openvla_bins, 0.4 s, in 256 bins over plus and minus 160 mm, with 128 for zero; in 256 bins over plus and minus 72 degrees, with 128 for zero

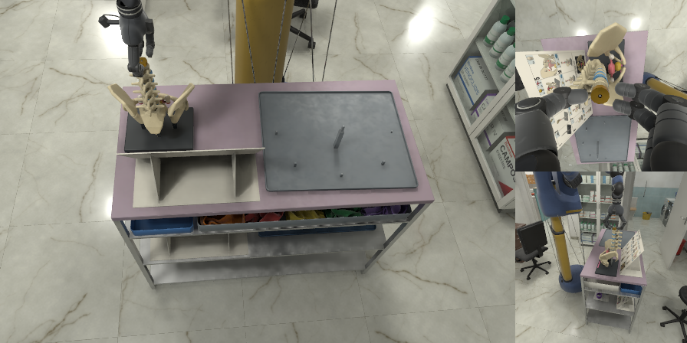R -328 -312 1214, -7 50 86, 5 -86 50, 39, tips 0 -32 159, 15 30 160, -15 30 161. Base. Camera 2159, 6 -50 -86

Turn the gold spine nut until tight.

127 129 128 132 90 64 66 128 128 128 128 128 128 128 128 128 128 128 128
